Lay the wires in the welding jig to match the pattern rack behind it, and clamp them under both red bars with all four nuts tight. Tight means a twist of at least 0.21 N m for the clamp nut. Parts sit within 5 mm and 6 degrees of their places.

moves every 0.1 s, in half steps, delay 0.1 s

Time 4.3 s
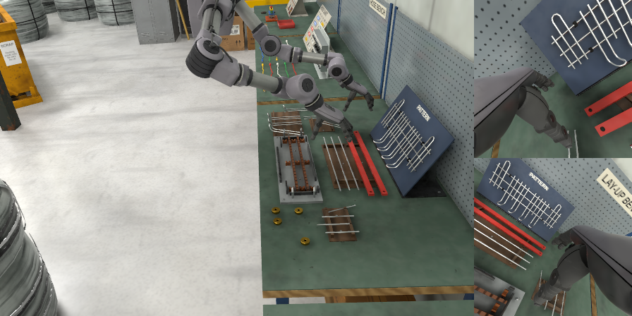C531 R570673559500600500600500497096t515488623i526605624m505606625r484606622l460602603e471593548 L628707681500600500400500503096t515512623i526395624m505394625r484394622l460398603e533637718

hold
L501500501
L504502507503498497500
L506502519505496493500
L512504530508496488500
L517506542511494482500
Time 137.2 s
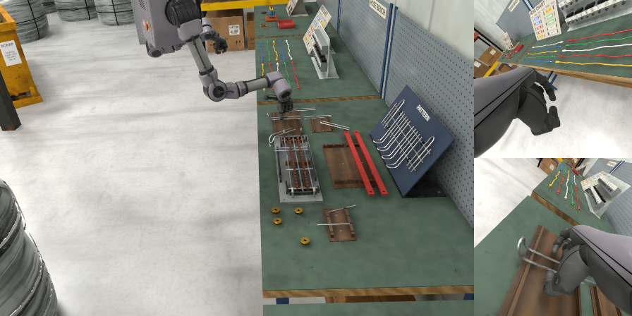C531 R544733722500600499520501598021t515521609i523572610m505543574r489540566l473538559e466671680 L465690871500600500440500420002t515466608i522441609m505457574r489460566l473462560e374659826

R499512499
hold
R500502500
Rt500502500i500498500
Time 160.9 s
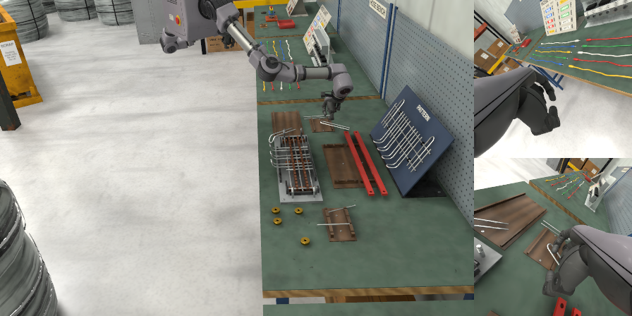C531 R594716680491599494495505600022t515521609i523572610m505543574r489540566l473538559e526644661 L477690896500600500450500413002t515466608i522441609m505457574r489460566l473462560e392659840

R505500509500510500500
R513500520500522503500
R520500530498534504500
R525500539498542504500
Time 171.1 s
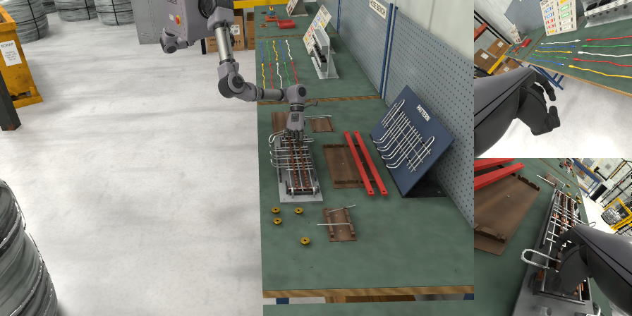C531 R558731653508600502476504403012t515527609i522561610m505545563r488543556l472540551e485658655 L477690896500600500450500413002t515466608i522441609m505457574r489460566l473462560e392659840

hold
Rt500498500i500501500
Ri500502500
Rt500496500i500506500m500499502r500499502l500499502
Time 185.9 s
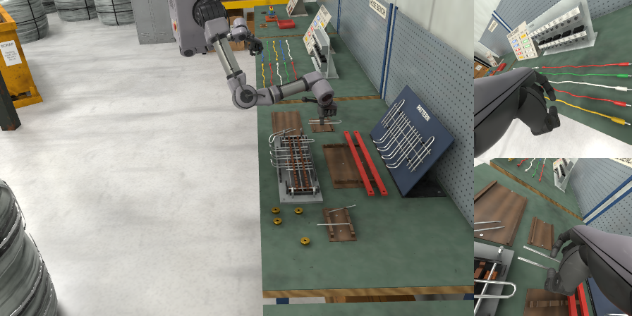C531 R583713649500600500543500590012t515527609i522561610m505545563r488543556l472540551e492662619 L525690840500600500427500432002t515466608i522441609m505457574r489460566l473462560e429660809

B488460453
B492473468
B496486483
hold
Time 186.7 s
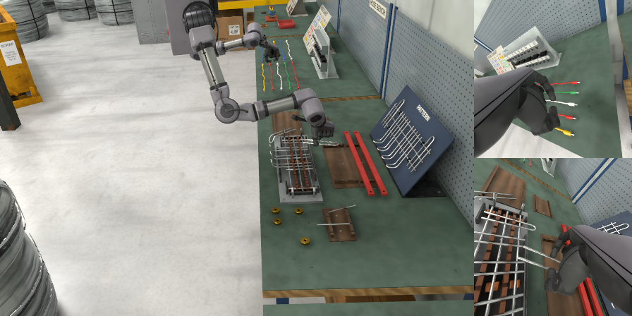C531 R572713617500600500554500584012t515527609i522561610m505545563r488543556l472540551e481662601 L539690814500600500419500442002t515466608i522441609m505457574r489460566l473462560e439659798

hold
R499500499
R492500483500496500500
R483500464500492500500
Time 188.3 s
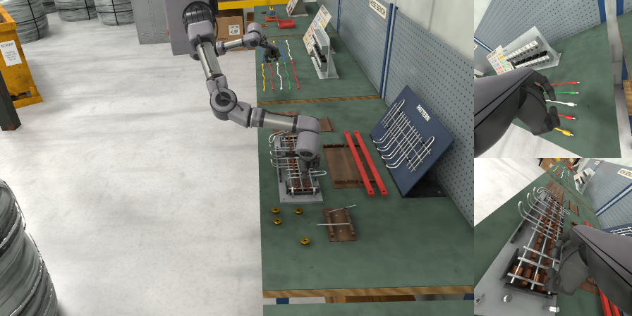C531 R551723571500600501520499598012t515526609i522561610m505545563r488543556l472540551e482646580 L539690814500600500419500442002t515466608i522441609m505457574r489460566l473462560e439659798

R500526500
hold
hold
R500500500
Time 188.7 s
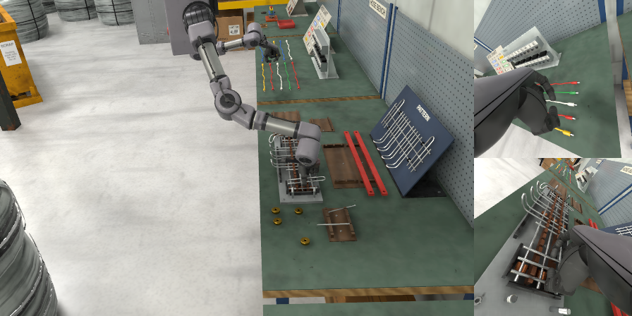C531 R551727571500600500521500598012t515526609i522561610m505545563r488543556l472540551e484647582 L539690814500600500419500442002t515466608i522441609m505457574r489460566l473462560e439659798

hold
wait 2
R500500503
hold
hold
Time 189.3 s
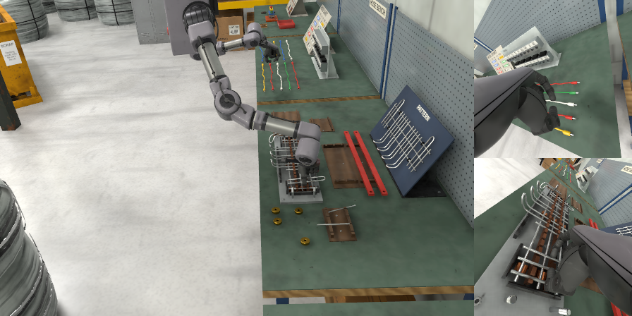C531 R551727572500600500521500598012t515526609i522561610m505545563r488543556l472540551e484647582 L539690814500600500419500442002t515466608i522441609m505457574r489460566l473462560e439659798

hold
hold
R501504499498502504500
R503510500497502508500t504512494
R503512503497502506500
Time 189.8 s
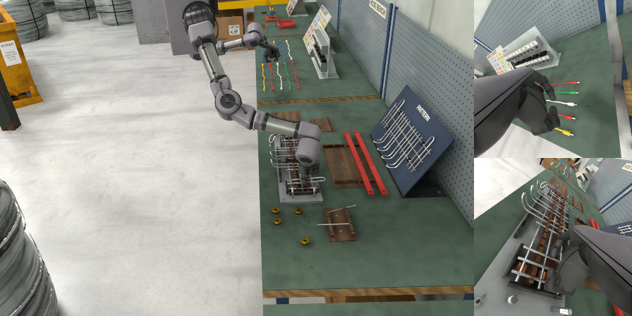C531 R551728571497600499521502598012t515526609i522561610m505545563r488543556l472540551e486648583 L539690814500600500419500442002t515466608i522441609m505457574r489460566l473462560e439659798

R501512501497502503500
R500510500
R503510500
R500508500
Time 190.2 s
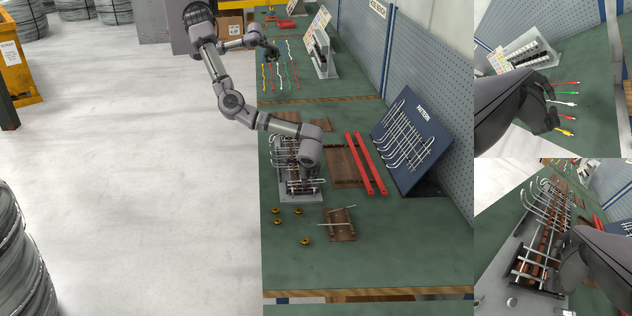C531 R551730572496600498522503597012t516527609i522562610m505545563r488543556l472540551e488649585 L539690814500600500419500442002t515466608i522441609m505457574r489460566l473462560e439659798

Rt503510496i499490496
R499502499t501505498i499495498
R499502499500500503500t500499500i500499500
Ri500501500
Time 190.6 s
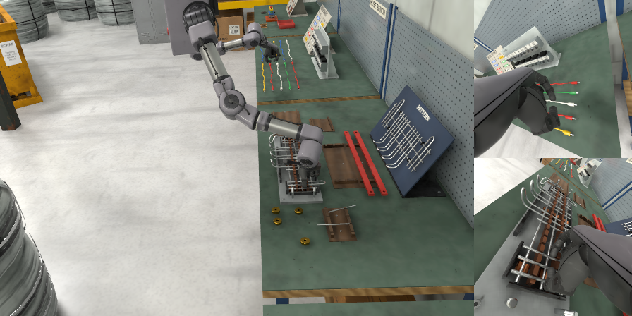C531 R551731572495600497522504597012t515527608i522562610m505545563r488543556l472540551e488649585 L539690814500600500419500442002t515466608i522441609m505457574r489460566l473462560e439659798

R500500500500500500500
Rt500498500i500502500
Rt500497500i500502500
Rt500495500i500507499m500500502r500499502l500499501
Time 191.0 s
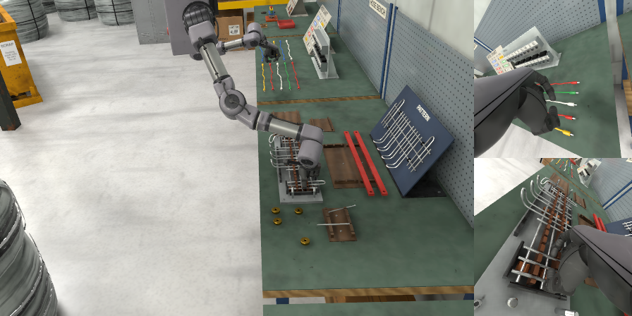C531 R551731572495600497522504597015t515524608i522564610m505545563r488543556l472540551e488649585 L539690814500600500419500442002t515466608i522441609m505457574r489460566l473462560e439659798

Rt500498500m500499505r500499505l500499504
Rt500501500i500504500m500500506r500497506l501498505
Rt500502500i500501500m500500506r500498506l500498505
Rm500500506r500499505l500499504
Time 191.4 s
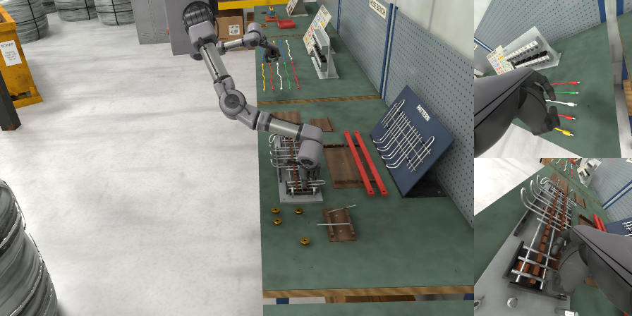C531 R551731572495600497522504597019t515523609i523570610m505544569r489540562l473538556e488649585 L539690814500600500419500442002t515466608i522441609m505457574r489460566l473462560e439659798

Rm500499505r500500504l500500503
hold
hold
R501490499
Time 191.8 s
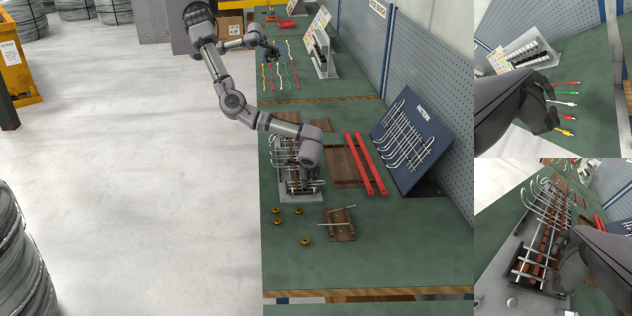C531 R551731572495600497522504597018t515524608i523569610m505543574r489540566l473538559e488649585 L539690814500600500419500442002t515466608i522441609m505457574r489460566l473462560e439659798

R501478499
R499462499
R497450500t500498500i500502500
R499442499t500497500
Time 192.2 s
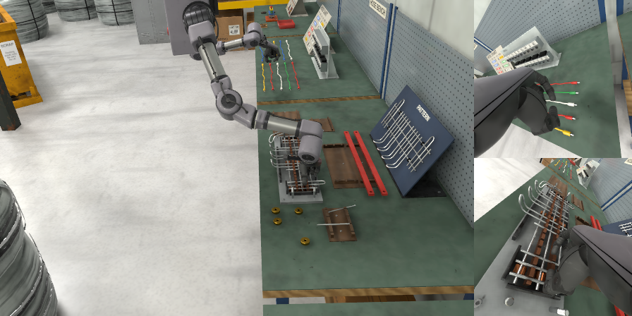C531 R551723572495600497522504597018t515523608i523570610m505543574r489540566l473538559e483647581 L539690814500600500419500442002t515466608i522441609m505457574r489460566l473462560e439659798

R500444500i500502500
R500464500
hold
hold
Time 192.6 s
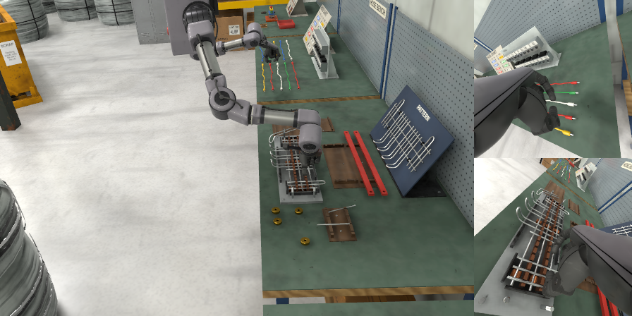C531 R551716572495600497522504597022t515521608i523572610m505543574r489540566l473538559e480643576 L539690814500600500419500442002t515466608i522441609m505457574r489460566l473462560e439659798

hold
R500500500 B501501501
B504506510
B510516527
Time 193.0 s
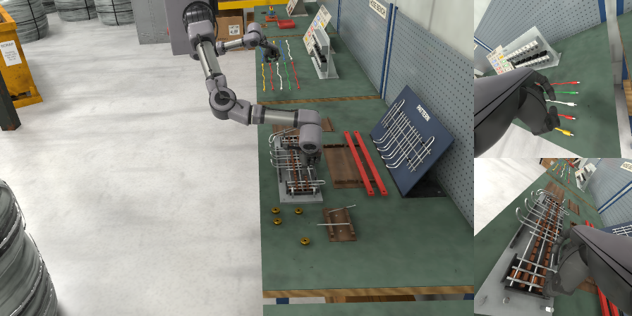C531 R552716573495600497521504598022t515521608i523572610m505543574r489540566l473538559e481643578 L538690815500600500419500441002t515466608i522441609m505457574r489460566l473462560e438659798

B517526544
B522534557
B524538563
B523537562
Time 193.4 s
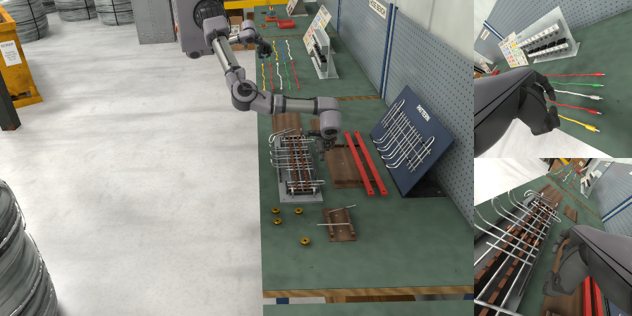C531 R577715606496600497506503600022t515521608i523572610m505543574r489540566l473538559e506643599 L525690843500600500430500429002t515466608i522441609m505457574r489460566l473462560e429659810

B519531552
B514523540
B508512522
hold
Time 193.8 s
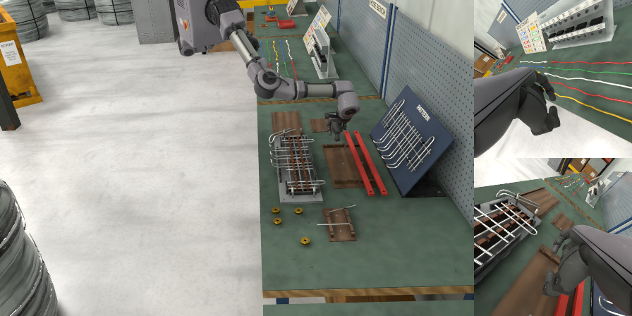C531 R592716635496600496493503600022t515521608i523572610m505543574r489540566l473538559e522643618 L512689863500600500439500421002t515466608i522441609m505457574r489460566l473462560e420659819

hold
hold
hold
hold
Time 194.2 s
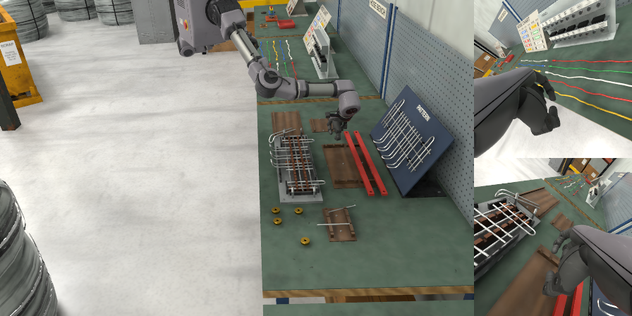C531 R591716633496600496494504600022t515521608i523572610m505543574r489540566l473538559e522643617 L512690862500600500438500421002t515466608i522441609m505457574r489460566l473462560e420659818

hold
R487500512500496500500
R472500529500492503500
R453500544498488504500
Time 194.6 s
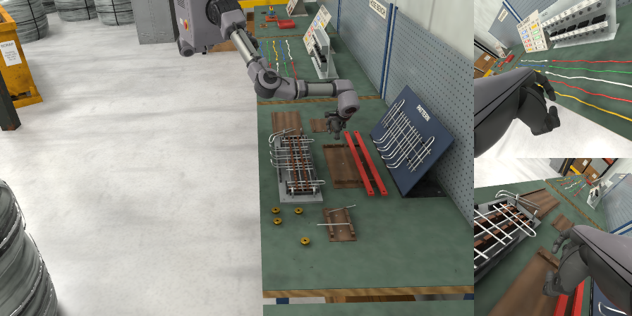C531 R589716636495600496491504599022t515521608i523572610m505543574r489540566l473538559e520644616 L512690862500600500439500421002t515466608i522441609m505457574r489460566l473462560e420659818

R444500554500484503500
R431500567498478504500
R424500574500478506500
R416500580500476506500
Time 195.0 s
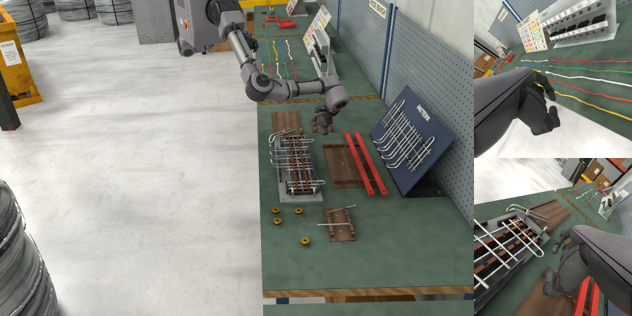C531 R575716649494600494477505597022t515521608i523572610m505543574r489540566l473538559e511646614 L512690862500600500439500421002t515466608i522441609m505457574r489460566l473462560e420659818

R416500580500476506500
R421500579500476506500
R421500579500476508500
R418502579500476508500
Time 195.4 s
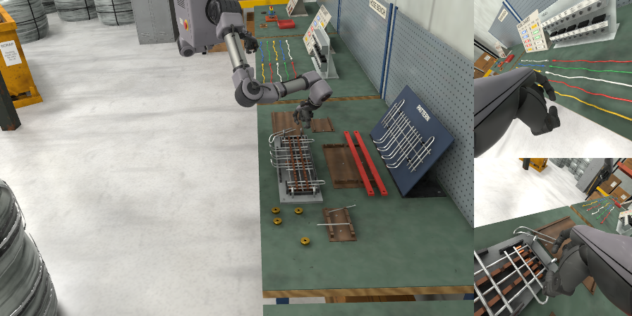C531 R556716666491599491459504591022t515521608i523572610m505543574r489540566l473538559e500655620 L512690862500600500439500421002t515466608i522441609m505457574r489460566l473462560e420659818

R421502576500478506500
R431506567498480504500
R447512552498484504500
R469526531498490504500
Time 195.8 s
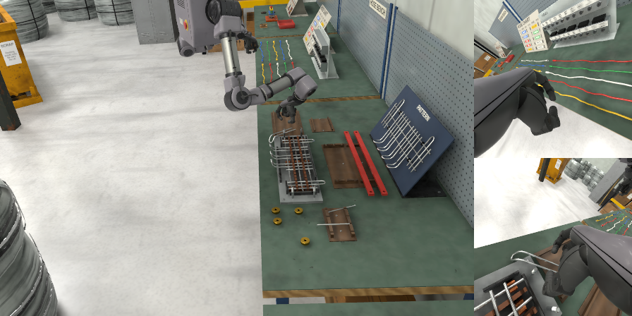C531 R541717680489599489446503584022t515521608i523572610m505543574r489540566l473538559e489666636 L512690862500600500439500421002t515466608i522441609m505457574r489460566l473462560e420659818

R490534512
R499524501
hold
hold
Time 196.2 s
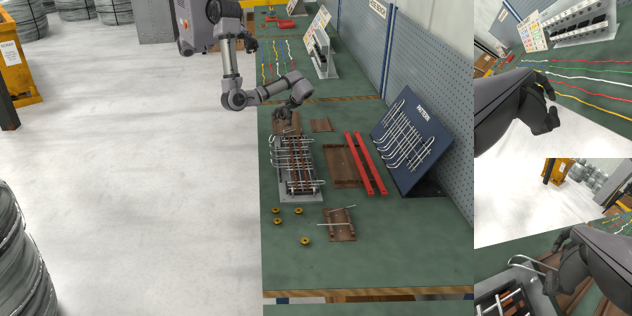C531 R540722681488599488445503583022t515521608i523572610m505543574r489540566l473538559e487668642 L512690862500600500439500421002t515466608i522441609m505457574r489460566l473462560e420659818

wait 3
R501500499
R500500497
hold
hold
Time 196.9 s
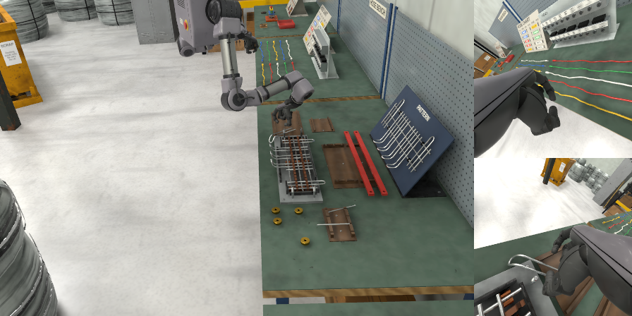C531 R540722681488599488445503583022t515521608i523572610m505543574r489540566l473538559e487668641 L512690862500600500439500421002t515466608i522441609m505457574r489460566l473462560e420659818

hold
R501518501
R503536503
R501544504
R500544500
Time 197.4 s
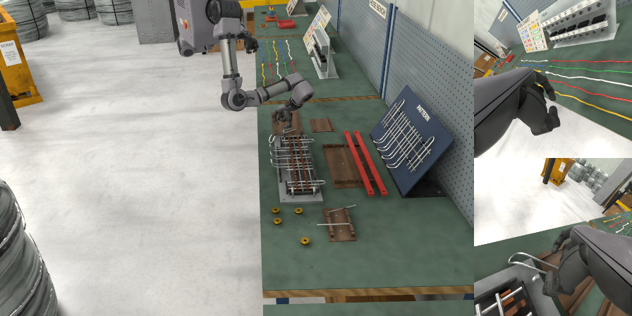C531 R540727681488599489445503583022t515521608i523572610m505543574r489540566l473538559e487670645 L512690862500600500439500421002t515466608i522441609m505457574r489460566l473462560e420659818

R499534499
R499522499
R499514499
R499510499
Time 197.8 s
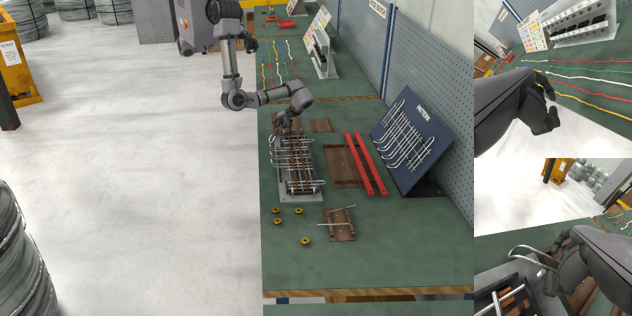C531 R540733681488599488445503583022t515521608i523572610m505543574r489540566l473538559e487670647 L512690862500600500439500421002t515466608i522441609m505457574r489460566l473462560e420659818

R499506499
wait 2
Rt500502500i500498500
Rt500505500i499495500
Rt500505500
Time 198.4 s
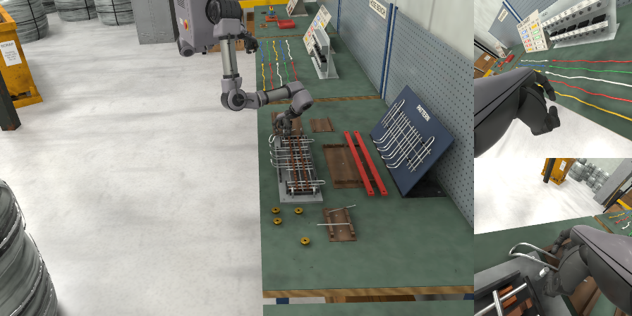C531 R540734681488599488445503583021t515522608i523571610m505543574r489540566l473538559e487670647 L512690862500600500439500421002t515466608i522441609m505457574r489460566l473462560e420659818

Ri499495500
Ri499495500
Rt500501500i499495500
Ri500500499
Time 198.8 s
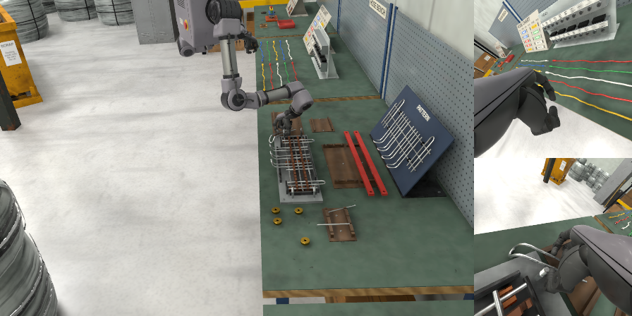C531 R540734681488599488445503583014t515526609i522565610m505543574r489540566l473538559e487670647 L512690862500600500439500421002t515466608i522441609m505457574r489460566l473462560e420659818

Rt501500499i500498499
Rt501502498i500497498m500500497r500500497l500500498
hold
Rt500504499i500495499m500500497r500500497l500500497
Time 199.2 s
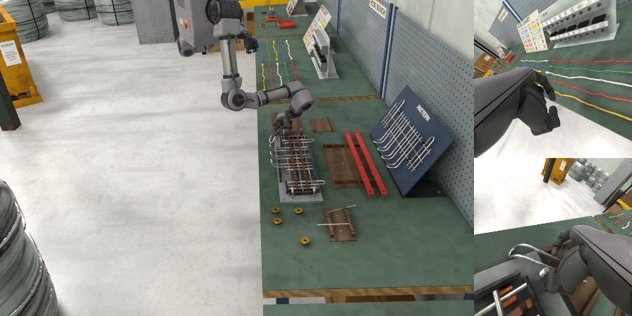C531 R540734681488599488445503583013t516526608i522564609m505543573r489540564l473538558e487670647 L512690862500600500439500421002t515466608i522441609m505457574r489460566l473462560e420659818

Rm500500497r500500497
Rm500500497l500500498
Rt500505499i499495498m500500497r500500497l500500498
R500492500t501508498i500492497m500500497r500501497l500500498
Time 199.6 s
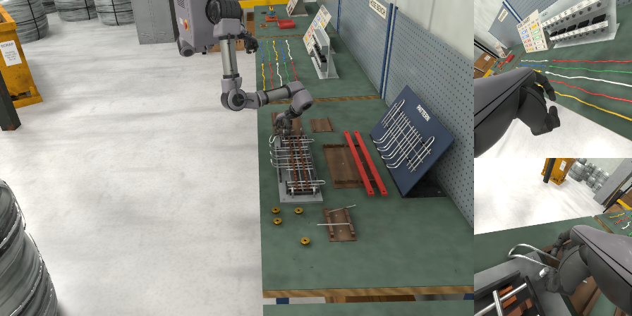C531 R540734681488599488445503583012t515526608i522563610m505544569r489540561l473538555e487670647 L512690862500600500439500421002t515466608i522441609m505457574r489460566l473462560e420659818

R500484500i499492496m500500497l500501498
R500470500t501509497i499491496m500500497r500501498l500501498
R500458500m500500497r500501498l500501498
R500442500t502510496m500501498l500501498
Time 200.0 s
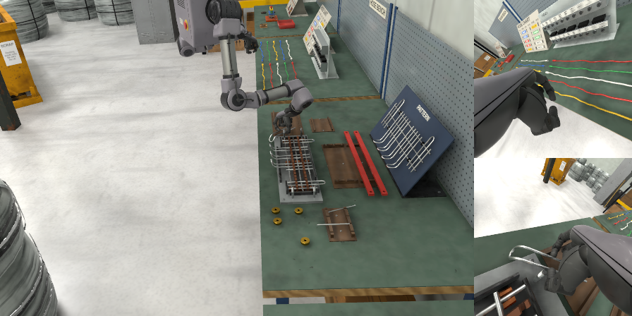C531 R540730681489599489445503583011t514527609i522561609m505544565r488541558l473539553e486669645 L512690862500600500439500421002t515466608i522441609m505457574r489460566l473462560e420659818

R501432501i499493497m500501498r500501499
R507432505501502501500
R515442513501506501500
R534464534501516501500
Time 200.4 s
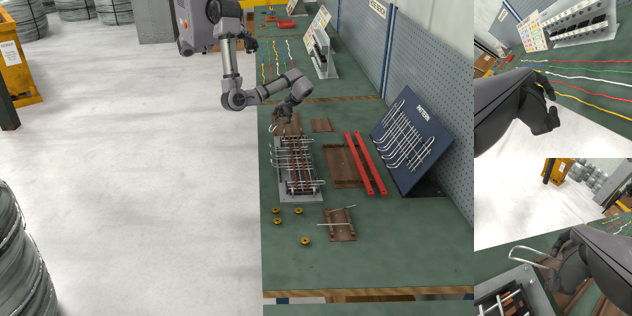C531 R541716682488599489446503584011t514527609i522561609m505545563r488542556l472539551e489667639 L512690862500600500439500421002t515466608i522441609m505457574r489460566l473462560e420659818

R556486557500524503500
R574500574499530501500
R583504581500534500500
R586506584500536500500
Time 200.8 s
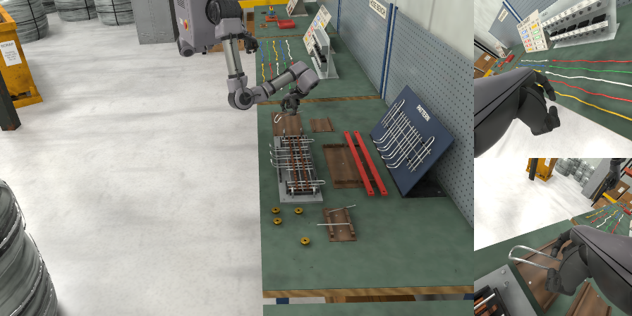C531 R553713694485598491462503592011t514527609i522561609m505545563r488542556l472539551e498671654 L512690862500600500439500421002t515466608i522441609m505457574r489460566l473462560e420659818

R587508585500536500500
R586508587500536500500
R586508587499536499500
R587506585499536499500
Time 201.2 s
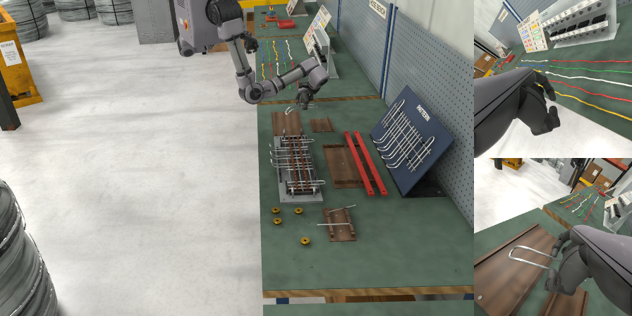C531 R571715713482598495487502599011t514527609i522561609m505545563r488542556l472539551e510671674 L512690862500600500439500421002t515466608i522441609m505457574r489460566l473462560e420660818

R586508584499536499500
R583514581499536499500
R572522572500532497500i500494498r500501499l500501500
R548542546500520497500
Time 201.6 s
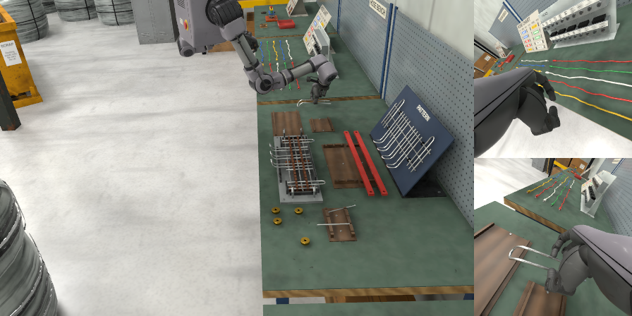C531 R588717731480598499513503599011t514527609i522561609m505545563r488542556l472539551e521665688 L512690862500600500439500421002t515466608i522441609m505457574r489460566l473462560e420660818

R523562522500510497500
R507562505
R500552500500502497500
R501528499
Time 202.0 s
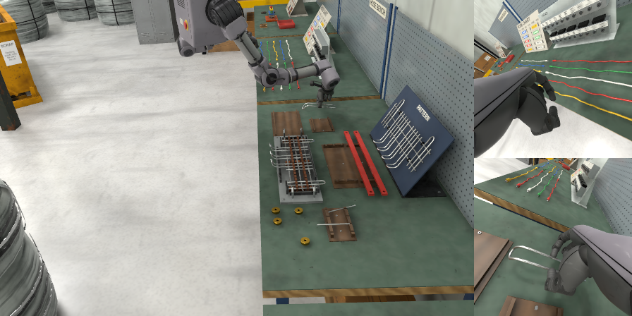C531 R593729735480598501520503598011t514527609i522561609m505545563r488543555l472540551e525662691 L512690862500600500439500421002t515466608i522441609m505457574r489460566l473462560e420659818

R499510499
hold
hold
R500506500
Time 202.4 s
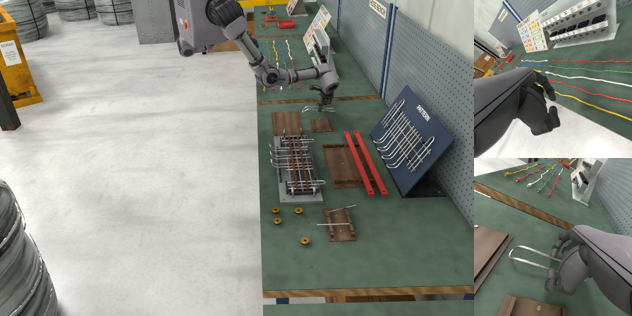C531 R593731735481598501520503598011t514527609i522561609m505545563r488543555l472540551e525662691 L512690862500600500439500421002t515466608i522441609m505457574r489460566l473462560e420659818

R501510499
R501510499
R499510499
R499510499
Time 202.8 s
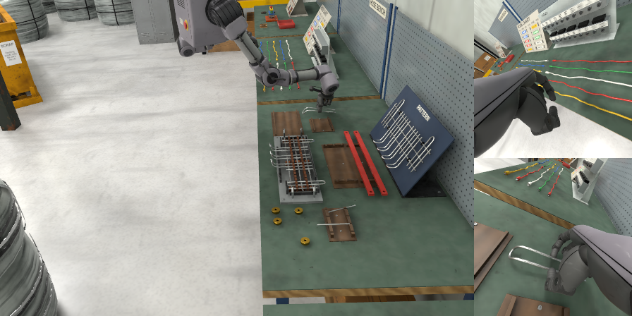C531 R593733735481598501520503598011t514527609i522561609m505545563r488543555l472540551e526662691 L512690862500600500439500421002t515466608i522441609m505457574r489460566l473462560e420659818

R500510500
R500506500
R500504500t502508497i499495499
Rt501503499i500498500
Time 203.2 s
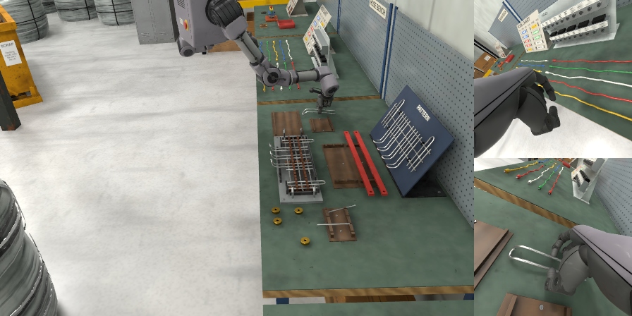C531 R593734735482598501520503598011t514527609i522561609m505545563r488543555l472540551e526662691 L512690862500600500439500421002t515466608i522441609m505457574r489460566l473462560e420659818

Rt500499500i500501500
hold
Rt500498500
Ri500502500
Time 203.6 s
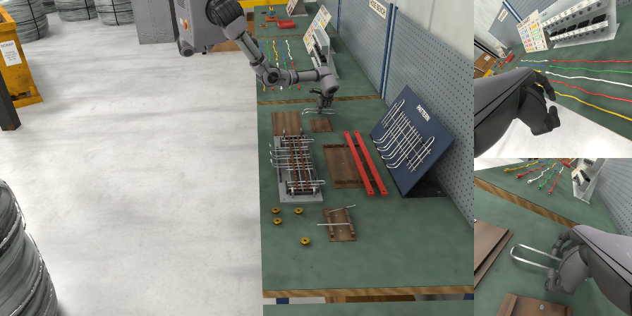C531 R593735735481598501520503598012t514526609i522562609m505545563r488543555l472540551e526662691 L512690862500600500439500421002t515466608i522441609m505457574r489460566l473462560e420659818

Rt500497500i500503500
Rt500494500i501508500m500499503r500499503l500499502
Rt500492500i501511500m500499507r500497506l500499504
Rt501495500m500499509r500498507l500499504
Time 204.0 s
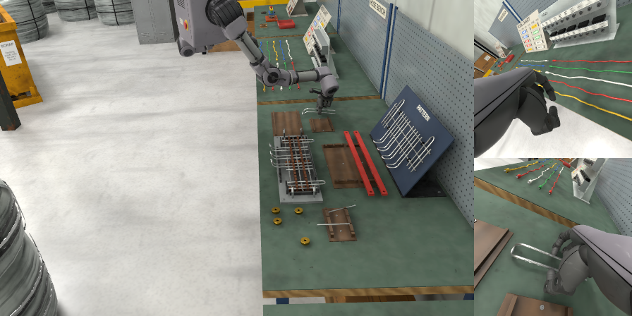C531 R593735735481598501520503598020t514521609i523567609m505544564r488543557l472540552e526662691 L512690862500600500439500421002t515466608i522441609m505457574r489460566l473462560e420659818

Rr500498506l500499505
Rt501501500m500500505r500499505
Rl500499503
Rl500499502
